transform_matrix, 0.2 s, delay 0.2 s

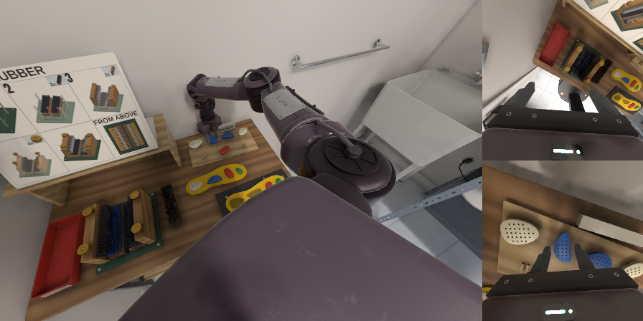R 594 -391 834, 0 0 -100, -5 -100 0, 48. L 523 232 1221, 0 0 -100, 0 -100 0, 110. Base. Head -49 54. Camera 105 -56 1446, 38 -44 -82, -75 -66 0
right matrix: 0.999 -0.051 -0.001 0.594 -0.051 -0.999 0.002 -0.391 -0.001 -0.002 -1.000 0.834; gripper: 0.048
left matrix: 1.000 0.000 -0.002 0.523 0.000 -1.000 0.000 0.232 -0.002 0.000 -1.000 1.221; gripper: 0.110
base: 0.000 0.000 0.000
head: -0.851 0.951

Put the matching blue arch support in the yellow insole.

right gripper: 0.042
left matrix: 1.000 0.000 -0.002 0.523 0.000 -1.000 -0.001 0.232 -0.002 0.001 -1.000 1.221
